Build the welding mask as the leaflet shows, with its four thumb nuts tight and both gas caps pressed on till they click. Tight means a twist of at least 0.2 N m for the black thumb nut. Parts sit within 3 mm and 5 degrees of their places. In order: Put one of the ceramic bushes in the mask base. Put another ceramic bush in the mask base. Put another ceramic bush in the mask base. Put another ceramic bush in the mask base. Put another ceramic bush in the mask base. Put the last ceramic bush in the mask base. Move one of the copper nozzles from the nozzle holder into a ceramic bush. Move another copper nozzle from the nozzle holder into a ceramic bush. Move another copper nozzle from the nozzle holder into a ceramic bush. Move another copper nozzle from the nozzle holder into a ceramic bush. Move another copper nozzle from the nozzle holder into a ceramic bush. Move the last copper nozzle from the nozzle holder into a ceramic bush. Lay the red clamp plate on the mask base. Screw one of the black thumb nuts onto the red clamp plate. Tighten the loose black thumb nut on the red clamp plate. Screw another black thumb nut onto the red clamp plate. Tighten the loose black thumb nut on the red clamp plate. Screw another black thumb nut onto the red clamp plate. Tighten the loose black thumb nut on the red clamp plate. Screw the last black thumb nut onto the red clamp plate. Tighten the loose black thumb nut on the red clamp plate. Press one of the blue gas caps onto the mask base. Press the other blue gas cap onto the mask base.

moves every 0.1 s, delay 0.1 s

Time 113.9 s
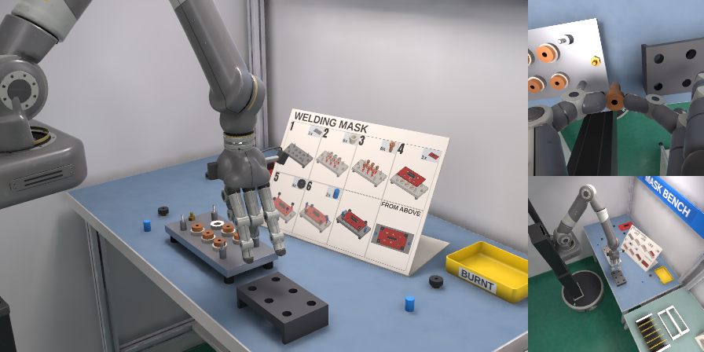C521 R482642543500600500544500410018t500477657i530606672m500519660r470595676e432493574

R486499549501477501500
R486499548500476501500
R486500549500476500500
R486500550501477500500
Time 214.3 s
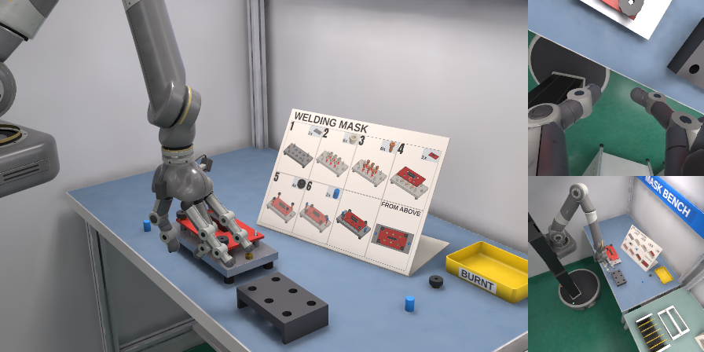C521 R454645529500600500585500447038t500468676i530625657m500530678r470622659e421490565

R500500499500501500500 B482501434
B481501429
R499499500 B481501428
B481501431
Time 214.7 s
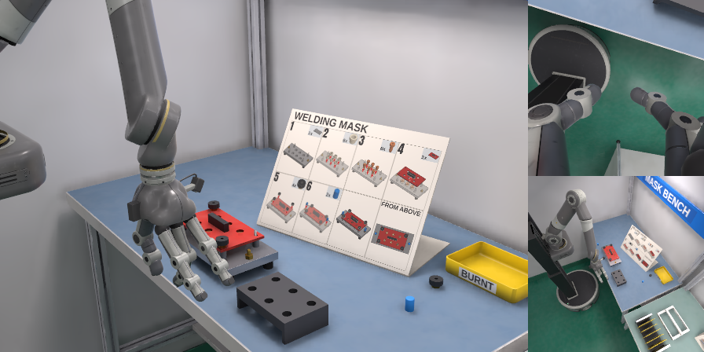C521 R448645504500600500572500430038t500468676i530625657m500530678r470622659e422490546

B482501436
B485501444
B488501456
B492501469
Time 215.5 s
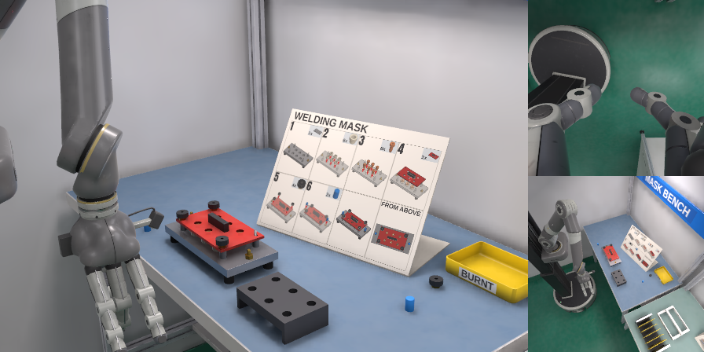C521 R432644474501600500551500414038t500468676i530625657m500530678r470622659e418490522

R502501500 B542499454
B551498442
B556497437
R500500499 B556497437
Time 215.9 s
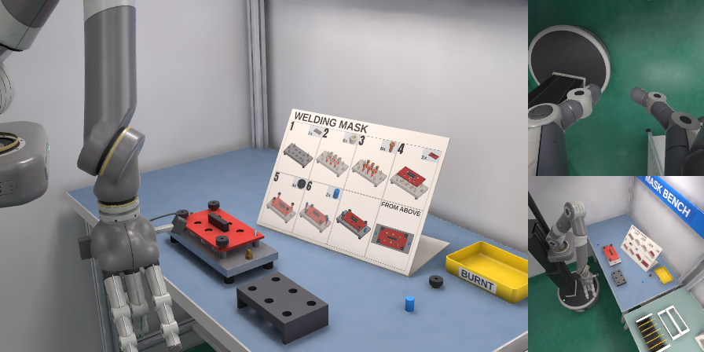C521 R442644469500600500540500408038t500468676i530625657m500530678r470622659e434489517

B553497441
B545498450
B534499464
B519499479
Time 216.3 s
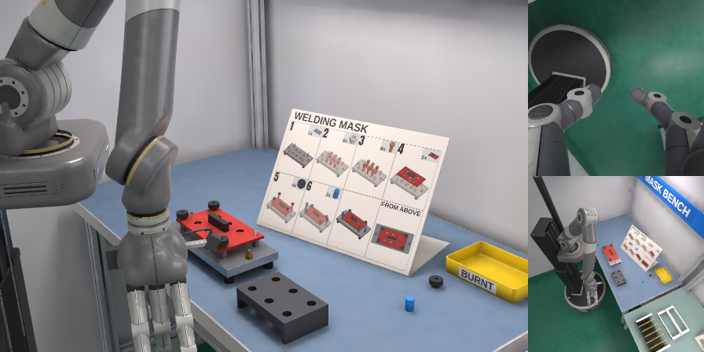C521 R454645458500600500523500403038t500468676i530625657m500530678r470622659e455490507

hold
R498499501
R500500501500499500500
hold
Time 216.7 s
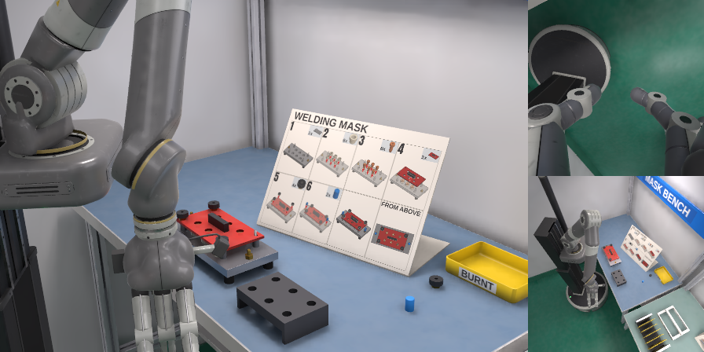C521 R455644456500600500519500402038t500468676i530625657m500530678r470622659e459490505

R501500500
hold
hold
hold
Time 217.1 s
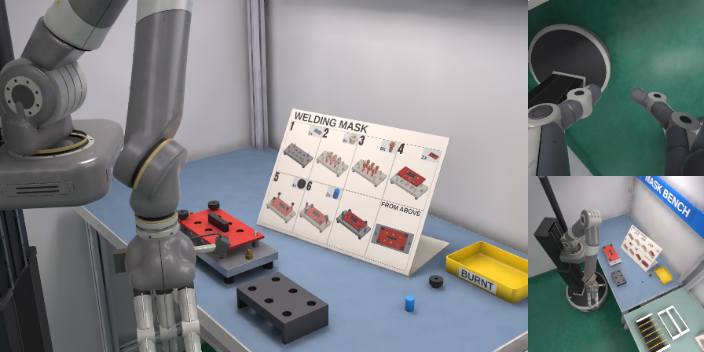C521 R456644456500600500520500402038t500468676i530625657m500530678r470622659e459490505

hold
hold
R510494506500501500500
R523489513500502500500
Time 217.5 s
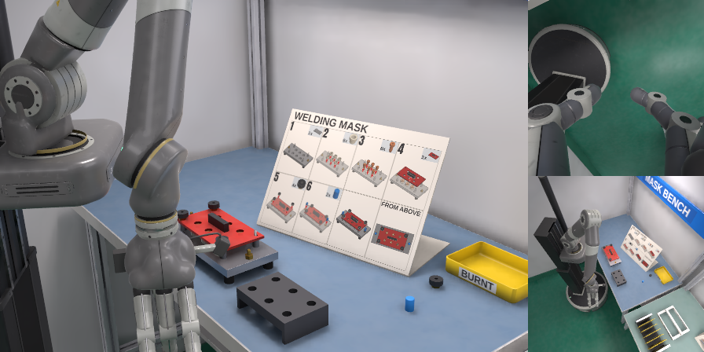C521 R456644456500600500520500402038t500468676i530625657m500530678r470622659e459490505

R535492520500503500500
R543498525500504500500
R546501526500504500500
R547500526500504500500
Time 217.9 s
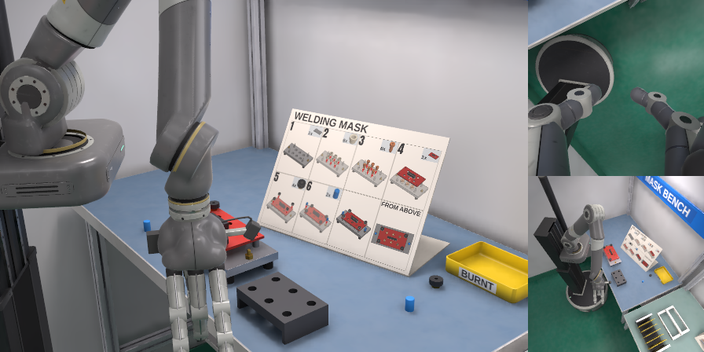C521 R470641465500600500515500401038t500468676i530625657m500530678r470622659e462489518

R546500527500504500500
R547500527500504500500
R547500526500504500500
R547500526501504499500e511514530
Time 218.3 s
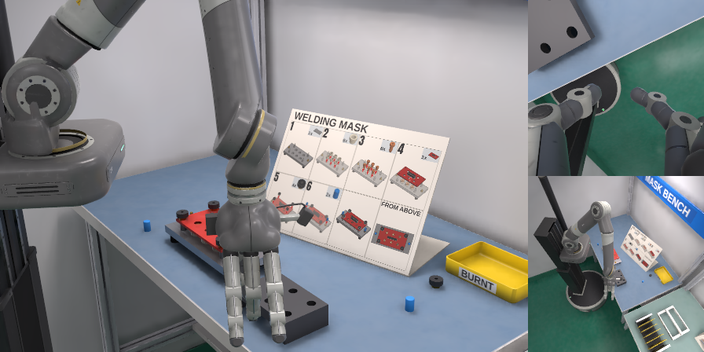C521 R490641477499600499509500400038t500468676i530625657m500530678r470622659e467494533

R546500527501504499500e510516528
R546500526500504499500
R546500526500504499500
R547500526500504499500
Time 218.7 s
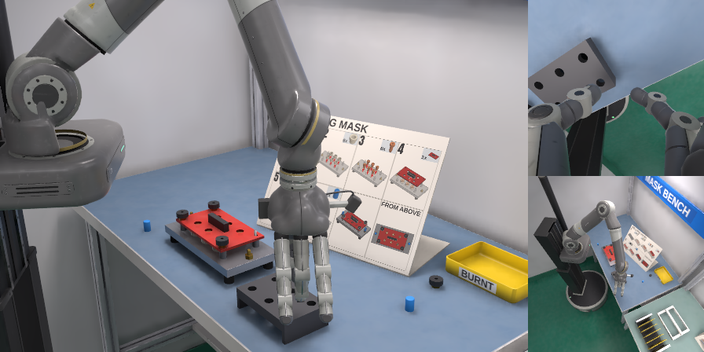C521 R510641490500600500502500400038t500468676i530625657m500530678r470622659e471501547

R547500526500504500500
R546500526500504500500
R546500526500503499500
R547500526501503499500
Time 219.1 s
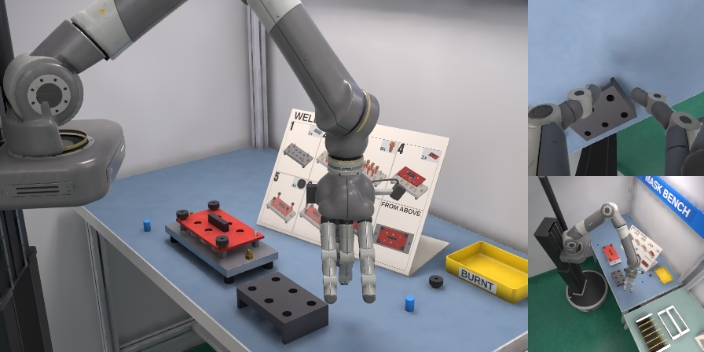C521 R530641503499600499496499400038t500468676i530625657m500530678r470622659e475510556

R547500527501504499500
R547500527500504499500
R546501526500504499500
R546503526500504499500e513531505
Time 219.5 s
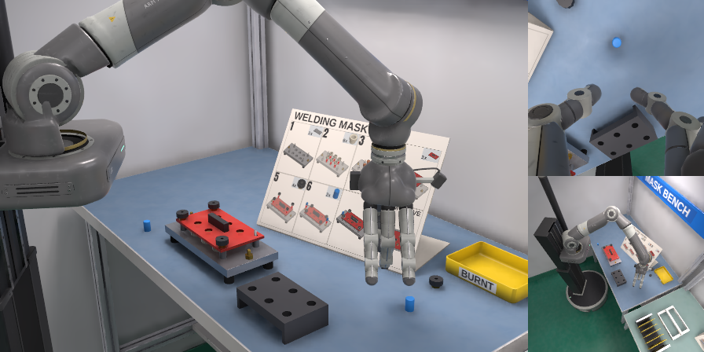C521 R551641516499600500490500401038t500468676i530625657m500530678r470622659e479521560

R546508525501504499500e514535501
R544514524501504499500
R538525520500504499500
R530534516500504499500
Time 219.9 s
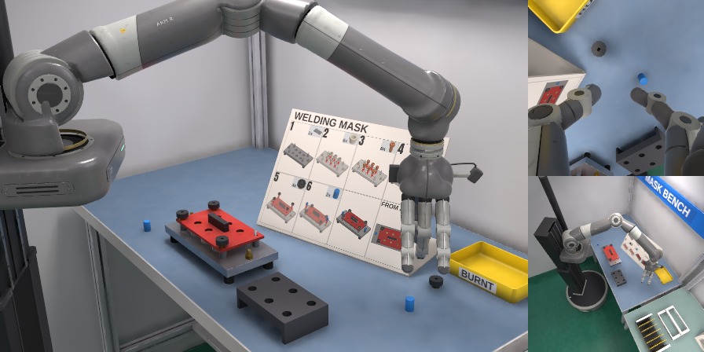C521 R570645528499600500483500401038t500468676i530625657m500530678r470622659e486537561

R518535510501503498500
R508530503501502498500
R502517499
hold
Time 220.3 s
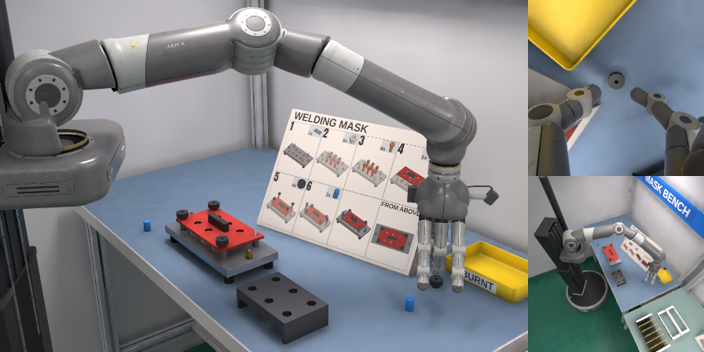C521 R579659534499600500479500402038t500468676i530625657m500530678r470622659e491553557

hold
hold
R500509499
R501517499
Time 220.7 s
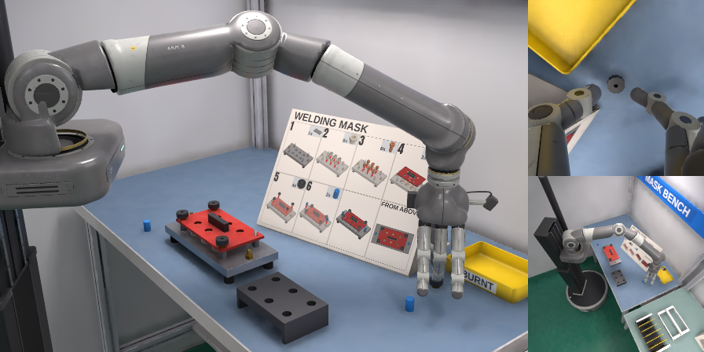C521 R579660533500600500478500402038t500468676i530625657m500530678r470622659e491553557

R500516499
R500509499
R500505500
R500502500
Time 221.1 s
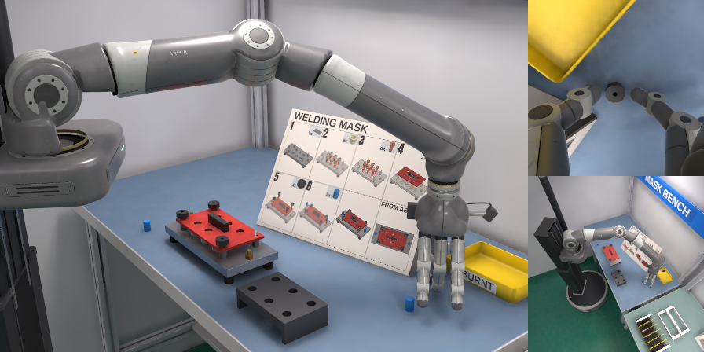C521 R579666533500600500479500402038t500468676i530625657m500530678r470622659e492557555

hold
hold
Rt500505500m500496500r500503497
Rm500495500
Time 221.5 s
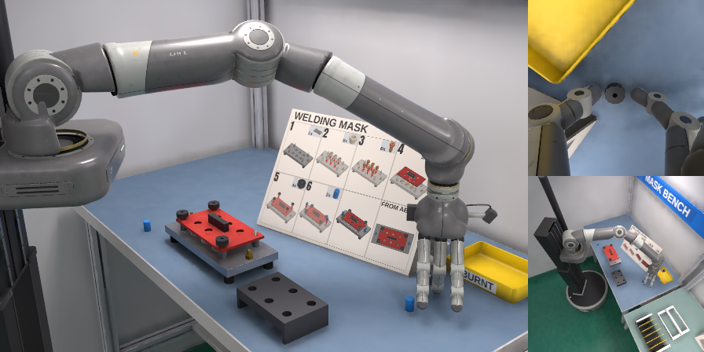C521 R579667533500600500478500402038t500468676i530625657m500530678r470622659e492557555

Rt500506500
Rt500506500m500495500r500503497
Rt500505500m500495500
Rt500506500m500495500
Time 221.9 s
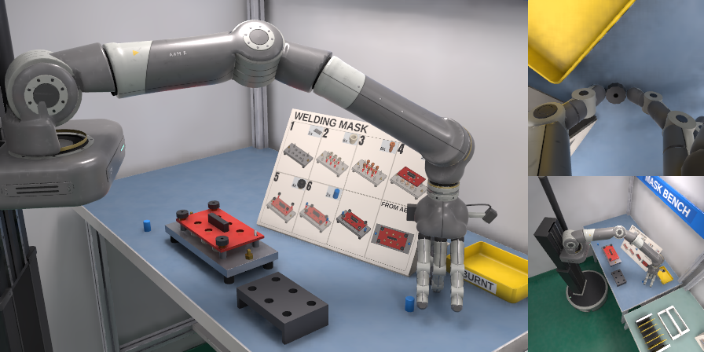C521 R579667533500600500478500402026t500475676i530625657m500524678r470621660e492557555

Rt500501500m500499500
Rt500511496i500496503m500483494r500502498
Rt500521491i500493506m500468485r500498501
R500498500t500529486i500493506m500458477r500495504
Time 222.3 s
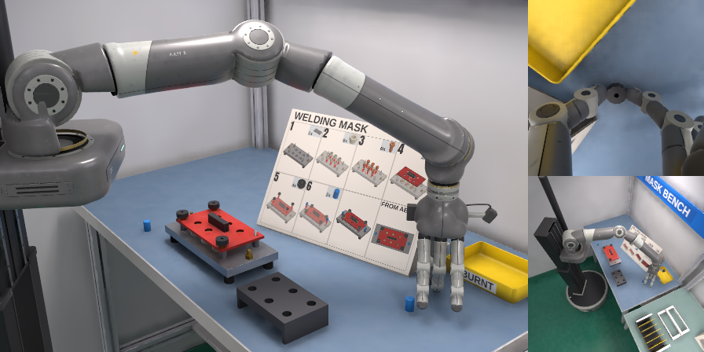C521 R579667533500600500478500402022t500477676i530623659m500522678r470620661e492557555

R500494500i500492506r500494505
R500490500t500528487i500492506m500458478r500495504
R500487500i500492506r500496503
R500485500i500492505m500458477
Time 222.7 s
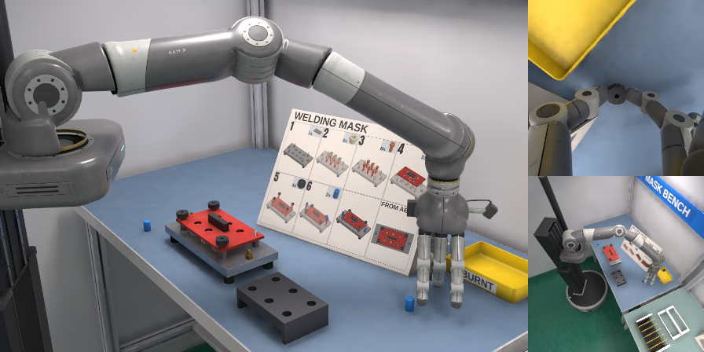C521 R579664533500600500478500402019t500479675i530613666m500521677r470612668e491556556

R500489500i500492505r500497502
Ri500492505
Ri500492505
Ri500492504
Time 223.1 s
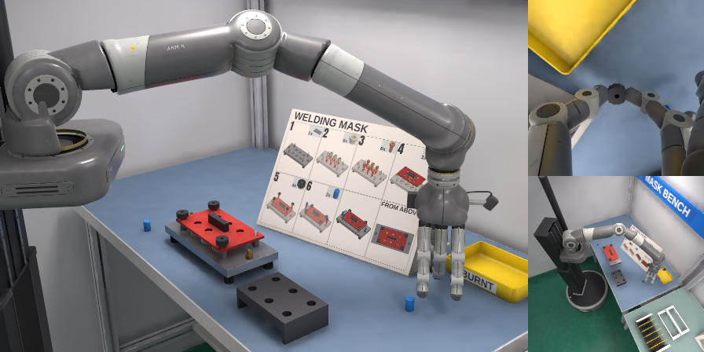C521 R579660533500600500478500402019t500479675i530604672m500521677r470608670e491553556

R500497499500499500500i500496502
R500485499500490500500i500497501r500499500
R500472500500479500500i500497501
R500461500500471500500r500498501
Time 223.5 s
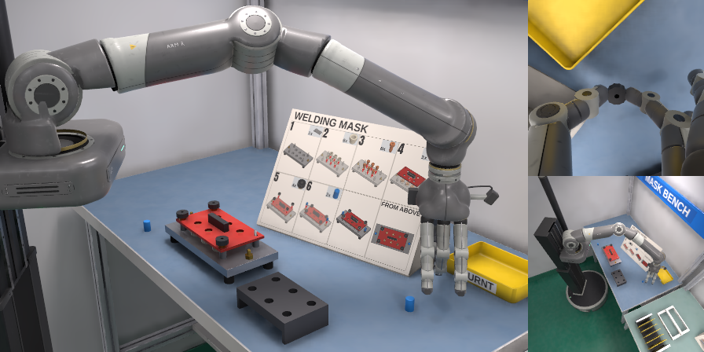C521 R579656533500600500489500401019t500479675i530598675m500521677r470607671e491551556

R499456500501467500500i500497501r500495503e494470497
R500453500501465501500
R499453501500465501500
R493455503500465500500
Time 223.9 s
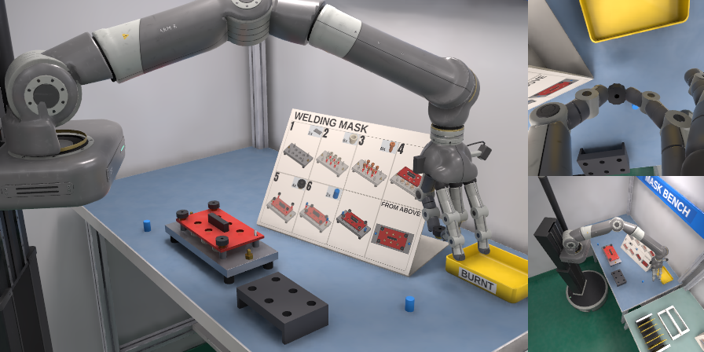C521 R579637533500600501540501408019t500479675i530594676m500521677r470602673e488537555

R485458506501465500500
R475465510500465501500
R466474514500465501500
R460484517501466501500
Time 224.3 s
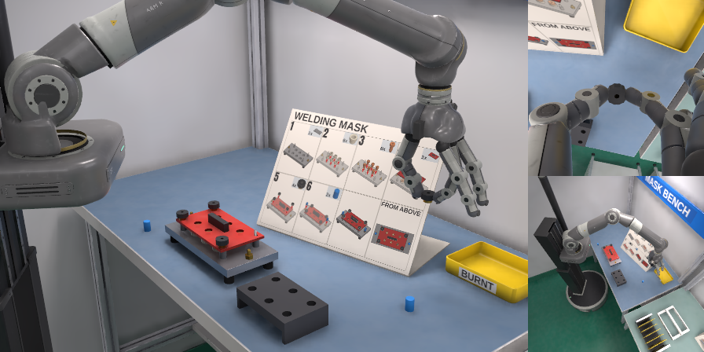C521 R570620536500600501581501442019t500479675i530594676m500521677r470602674e481519554

R458490518500466501500
R457496517500465501500e472466504
R457499518501465501500e473469501
R457500518501465501500e473472497
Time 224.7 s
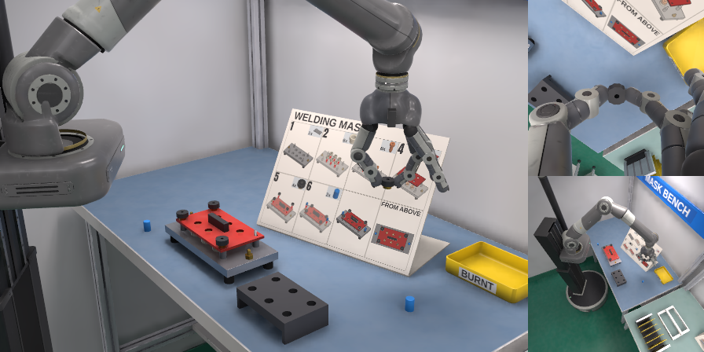C521 R551616543500600502600500492019t500479675i530594676m500521677r470602674e468501555

R456500517500465500500
R456500517500466500500
R457499518501466501500
R457500518501466501500
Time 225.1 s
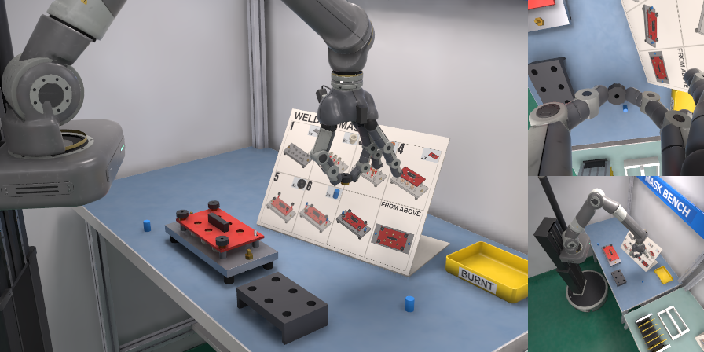C521 R532616550499600503590499544019t500479675i530594676m500521677r470602674e455489552

R457500518501465500500
R457500518500465500500
R457502517500466500500
R458506517501466500500
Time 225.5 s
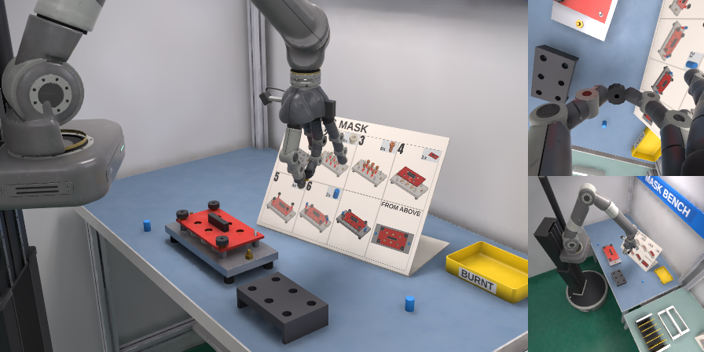C521 R512616557499600503554498584019t500479675i530594676m500521677r470602674e443480547

R459510517501465500500
R462517516501465500500
R467526514501466500500
R477535509501466499500e516508505
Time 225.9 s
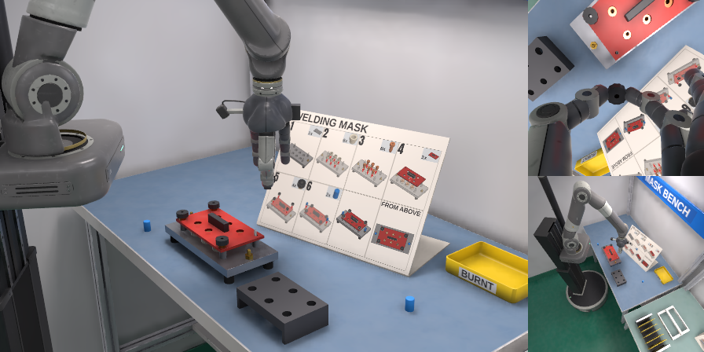C521 R494622563498600503502497600019t500479675i530594676m500521677r470602674e437476544

R487541505502467499500e527514505
R494538502502472500500
R499531500501479500500
R500517500501488499500
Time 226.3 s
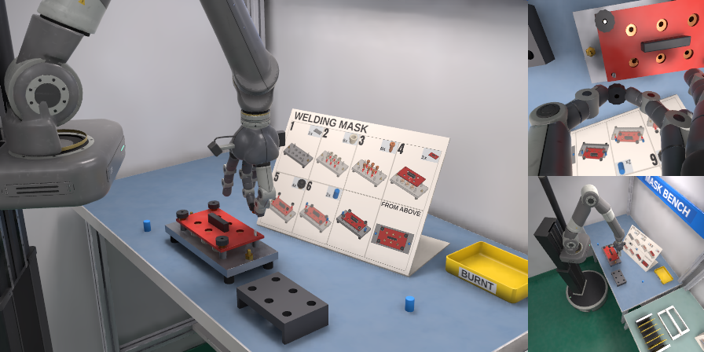C521 R489639565497600504457495590019t500479675i530594676m500521677r470602674e447481546

hold
hold
hold
hold
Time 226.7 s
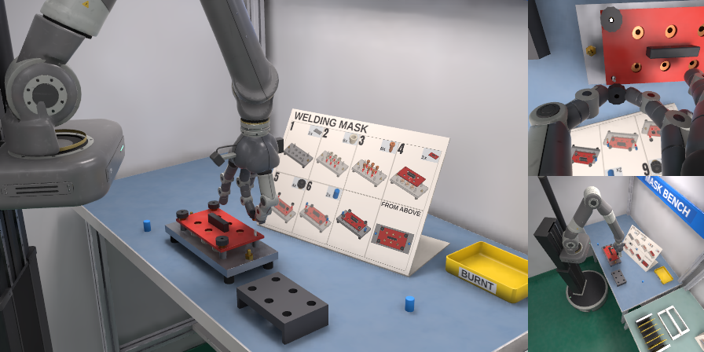C521 R489642565497600504451495587019t500479675i530594676m500521677r470602674e451484546

hold
hold
R498507498
R497514497499500500500
R498513498
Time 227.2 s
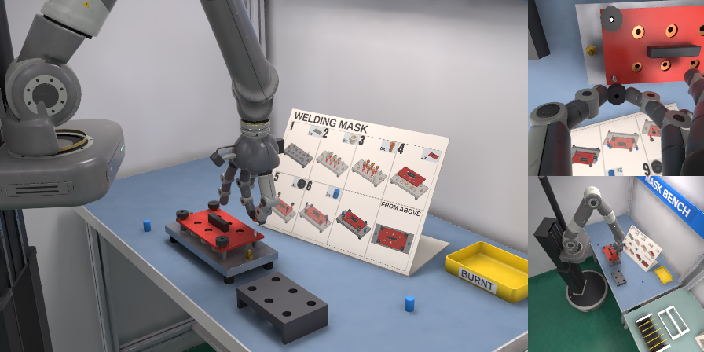C521 R489643565497600504451495587019t500479675i530594676m500521677r470602674e452484546

R500509499
R499507499
R500507500
R500506500
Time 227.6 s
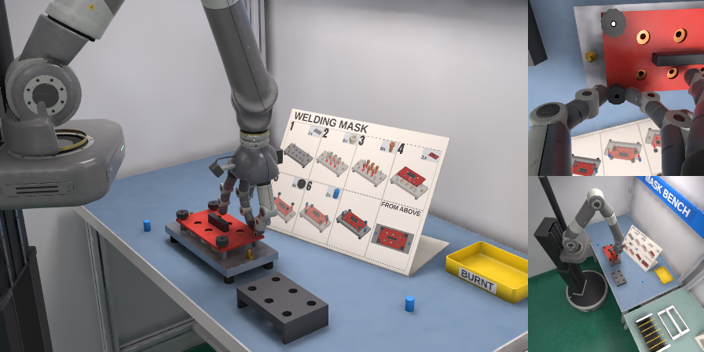C521 R488648564497600503451496587019t500479675i530594676m500521677r470602674e455487548

R500505500
hold
hold
R500501500
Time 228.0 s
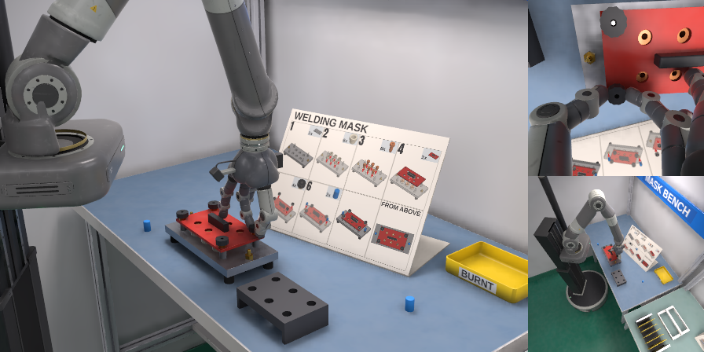C521 R488650564497600503451496587019t500479675i530594676m500521677r470602674e457489548

hold
R500501500500503500500
R499501500499523499500
R499501500497544499500
R499501500497553500500
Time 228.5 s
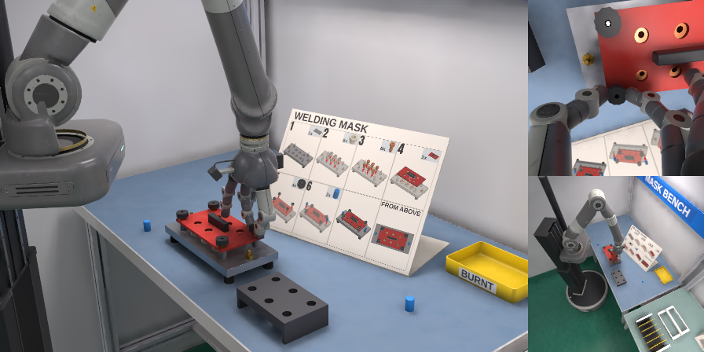C521 R488650564498600503465496593019t500479675i530594676m500521677r470602674e456488550

R499501500497551500500
R500500500498532500500e492502522
R500500500499511500500
hold
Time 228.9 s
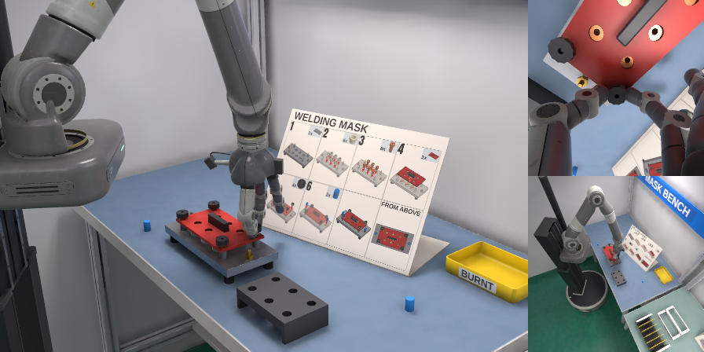C521 R488650564500600500530500595019t500479675i530594676m500521677r470602674e452489559

hold
Rt500514495m500477491
Rt500499500m500499500
R500500499t500499500m500501500
Rt500498500m500502500
Rt500497500m500503500
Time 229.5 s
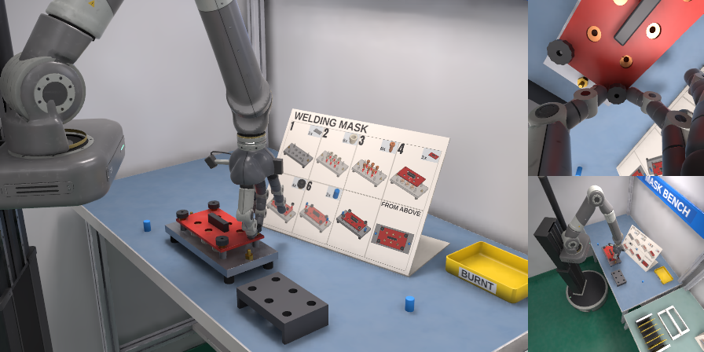C521 R488650564500600500532500595024t500476676i530594676m500524678r470602674e451489560

Rt500494500i500509496m500504500r500507496
Ri500517491m500505500r500513491
Ri500517491m500503500r500513491
Ri500516490m500501500r500512492
Rt500499500i500515489r500512491
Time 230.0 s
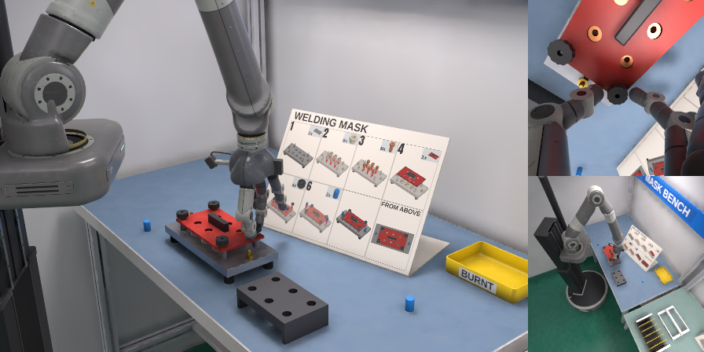C521 R488650564500600500532500595034t500471676i530608669m500528678r470612667e451489560

R500498502i500512491
R501493504t500499500r500506495
R499492509i500503497
R492496515i500502498
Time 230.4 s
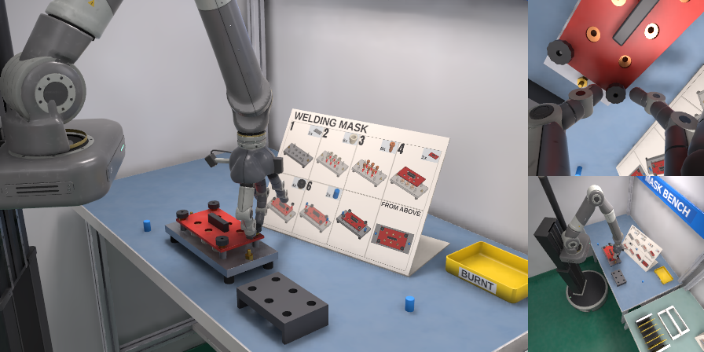C521 R488648565500600500532500595035t500470676i530623659m500528678r470623659e450488561

R491500520i500503497r500501499
R497500523i500504496
R507500520t500502500
R517501514i500504496
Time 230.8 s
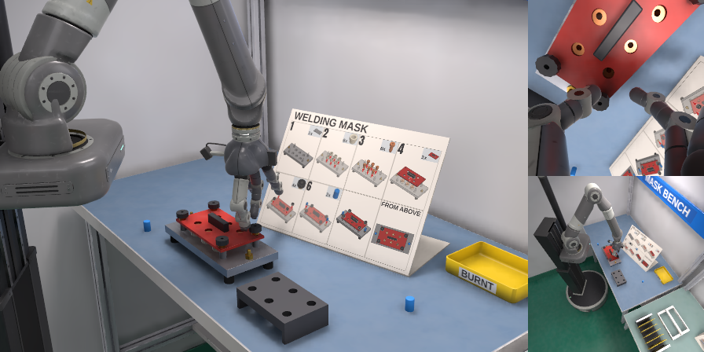C521 R485647573500600500532500595037t500468676i530622660m500528678r470624657e446488565

R523501505t500503500i500503497
R527501495
R520502484
R510500478t500498500i500503497
